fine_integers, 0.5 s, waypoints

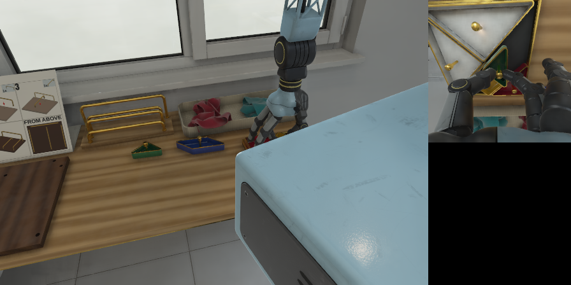R 591 -197 98, -1 0 -100, 33 94 0, 9, tips 0 -18 175, 30 95 177, 0 14 177, -30 95 176. Camera 63 298 611, 72 -35 -60, -46 -89 -4
59135,-19740,9839,-5221,-30907,-32,932,0,-1844,17506,3034,9477,17650,0,1418,17708,-3034,9543,17578

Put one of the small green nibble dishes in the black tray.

59081,-19678,8909,-5185,-30943,-4,0,0,-236,16827,3034,9439,17667,0,-1204,16427,-3034,9630,17564
